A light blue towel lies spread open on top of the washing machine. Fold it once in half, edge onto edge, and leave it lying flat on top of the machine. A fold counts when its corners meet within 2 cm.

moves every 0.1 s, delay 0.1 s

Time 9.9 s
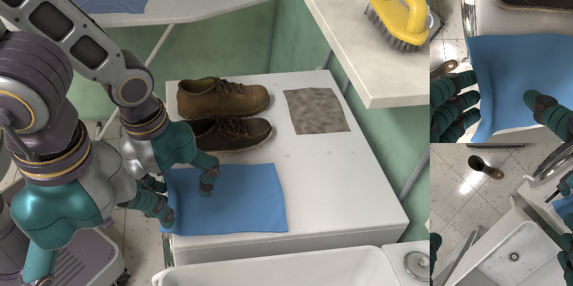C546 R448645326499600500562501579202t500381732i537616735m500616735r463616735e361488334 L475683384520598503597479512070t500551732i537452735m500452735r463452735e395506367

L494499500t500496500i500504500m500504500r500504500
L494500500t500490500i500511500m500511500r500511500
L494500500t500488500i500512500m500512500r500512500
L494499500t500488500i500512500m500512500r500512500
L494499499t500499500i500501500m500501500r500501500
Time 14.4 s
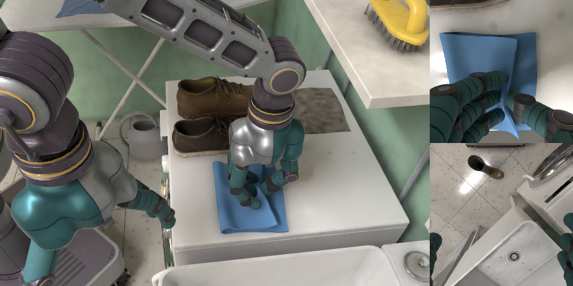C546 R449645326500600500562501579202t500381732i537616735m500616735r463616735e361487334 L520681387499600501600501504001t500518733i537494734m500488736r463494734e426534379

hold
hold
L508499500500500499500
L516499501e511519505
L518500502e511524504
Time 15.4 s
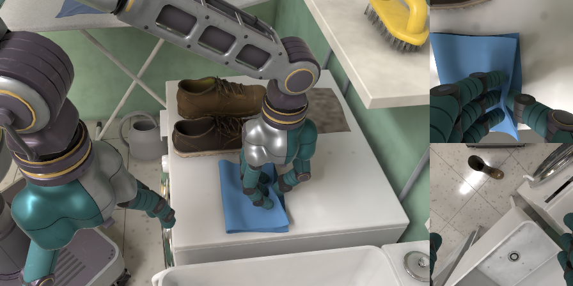C546 R449645326499600500562501579202t500381732i537616735m500616735r463616735e361487334 L527682388500600500600500504001t500518733i537494734m500488736r463494734e429540380

hold
hold
L500498500t500496499
L501498500t500499499i500496501m500501498r500496501
L502496501t500504499i500488501m500494498r500488501e505511501
L503494501t500508499i500484500m500489498r500484500e503510500
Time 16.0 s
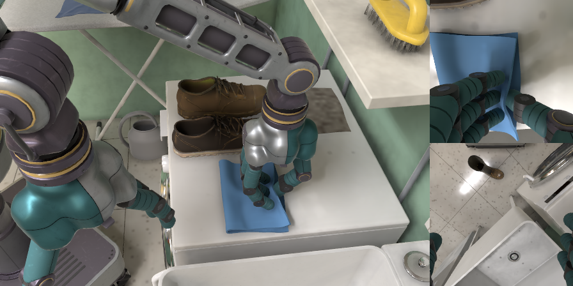C546 R449645326499600500562501579202t500381732i537616735m500616735r463616735e361488334 L528682388500600500600500504002t500518732i537492734m500487736r463492735e429540380

L502489501t500508500i500487500m500489499r500486500e503505501
L501483500t500501500i500498500m500498500r500497500e501499501
L498472500t500502500i500496500m500497500r500496500e498490500
L496460499500500500500t500503500i500496500m500498500r500497500e494482499
L489451499t500509500i500490500m500491500r500491500e488474496
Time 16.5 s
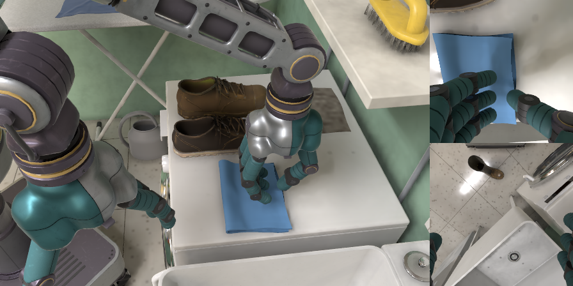C546 R449645326499600500562501579202t500381732i537616735m500616735r463616735e361488334 L529674388500600500600500504018t500524732i537479734m500478734r463478734e428538379

L480449498t500511500i500489500m500489500r500489500e482469493
L469451496t500509500e474466489
L463456495
L460466495
L464475496
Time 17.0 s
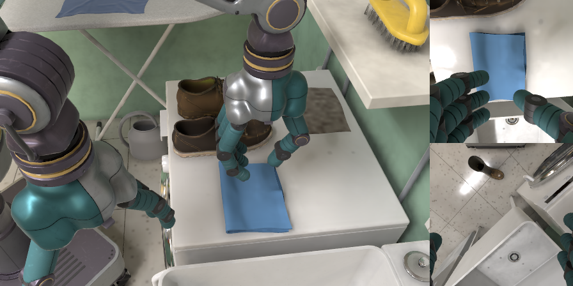C546 R448645326499600500562501579202t500381732i537616735m500616735r463616735e361488334 L516651386502600499600498504040t500536732i537467734m500467734r463467734e416518375

L476487497
hold
hold
L500499500
L499498501
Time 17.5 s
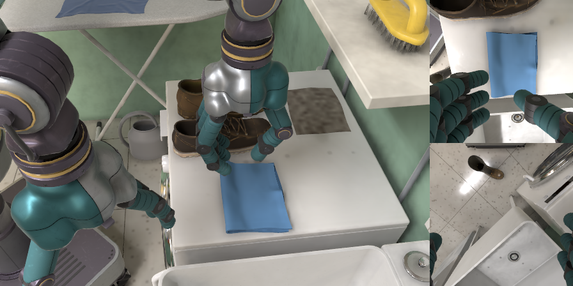C546 R449645326499600500562501579202t500381732i537616735m500616735r463616735e361488334 L508647385500600500600500504041t500536732i537467734m500467734r463467735e407511372

hold
hold
hold
hold
hold
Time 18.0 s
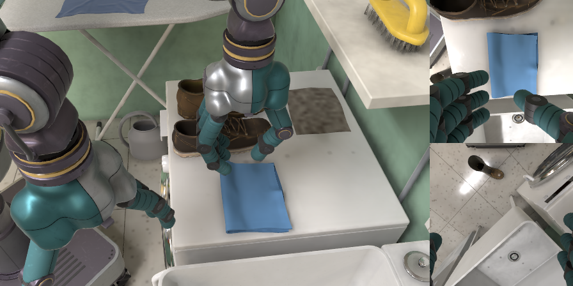C546 R449645326499600500562501579202t500381732i537616735m500616735r463616735e361487334 L508647385500600500600500504041t500536732i537467734m500467734r463467735e408511373

hold
hold
hold
hold
hold
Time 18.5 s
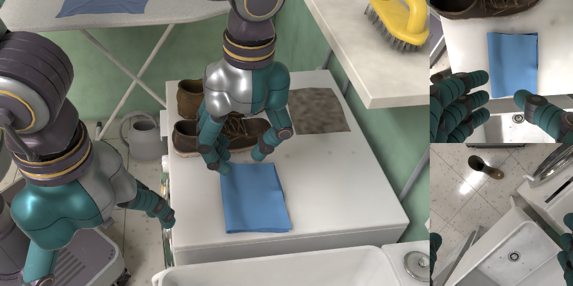C546 R449645326499600500562501579202t500381732i537616735m500616735r463616735e361487334 L508647385500600500600500504041t500536732i537467734m500467734r463467735e408511373

done
